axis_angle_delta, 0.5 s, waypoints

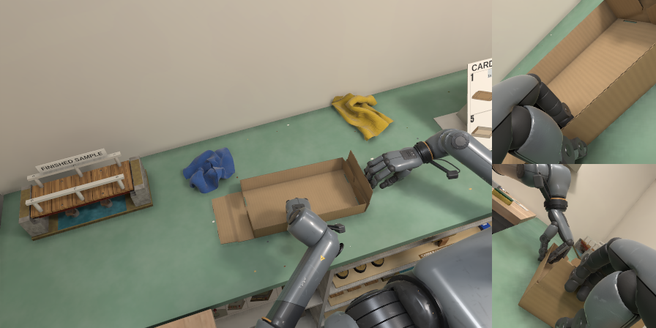R 459 -98 72, 10 54 -84, 15 83 54, 30, tips 17 23 124, 26 70 125, 6 70 124, -15 71 121. L 461 151 20, 6 -2 -100, -95 31 -6, 0, tips 17 -39 123, 24 -51 125, 6 -50 122, -13 -47 120. Camera -50 464 1027, 60 -19 -77, -38 -92 -7

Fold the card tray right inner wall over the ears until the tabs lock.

right position: 0.6 2.3 0.5; rotation: 0.76 0.53 -0.37 0.1; gripper: 3.1; thumb: 0.0 0.0 0.0; index: 0.0 0.0 0.0; middle: 0.0 0.1 0.1; ring: 0.0 0.0 0.0
left position: 0.0 0.1 -1.1; rotation: 0.14 0.97 0.19 0.8; thumb: 0.5 -3.6 -2.0; index: -0.2 2.5 -1.3; middle: 0.0 0.7 -0.4; ring: 0.0 0.5 -0.3
